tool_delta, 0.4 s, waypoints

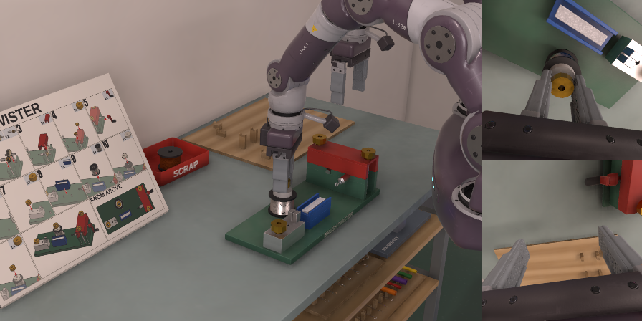R 249 617 1680, 0 100 0, -55 0 -83, 94. L 94 709 1411, -1 100 0, -29 0 -96, 29. Base. Camera 790, 1 43 90, 100 -2 0

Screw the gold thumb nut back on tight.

R500500500 L500500501500500500496 B500500500
